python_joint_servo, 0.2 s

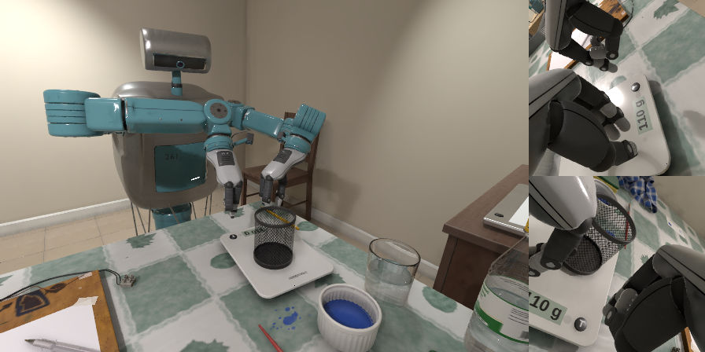R joints 118 18 -94 94 -119 92 -84, 633 -66 85, 0 0 -100, 94 -34 0, 0, tips 23 46 82, 17 51 125, 6 44 76. L joints 98 18 -61 67 90 -79 -36, 650 46 82, 0 1 -100, -17 98 1, 13, tips 15 -33 124, 21 -60 125, 4 -61 125. Torso joints 105. Camera 1081 -334 346, -74 59 -32, 62 79 3
right.servo_j([2.055, 0.317, -1.644, 1.647, -2.082, 1.599, -1.466])
right.gripper.move(0.000)
right.move_thumb(0.023, 0.046, 0.082)
right.move_index(0.017, 0.051, 0.125)
right.move_middle(0.006, 0.044, 0.076)
left.servo_j([1.708, 0.319, -1.062, 1.178, 1.571, -1.371, -0.627])
left.gripper.move(0.013)
left.move_thumb(0.015, -0.033, 0.124)
left.move_index(0.021, -0.060, 0.125)
left.move_middle(0.004, -0.061, 0.125)
torso.move(0.105)

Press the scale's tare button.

right.servo_j([2.047, 0.313, -1.650, 1.644, -2.090, 1.593, -1.460])
right.move_thumb(0.021, 0.045, 0.081)
right.move_index(0.017, 0.048, 0.124)
right.move_middle(0.006, 0.043, 0.075)
left.servo_j([1.698, 0.320, -1.064, 1.179, 1.567, -1.364, -0.631])
left.move_index(0.021, -0.061, 0.125)
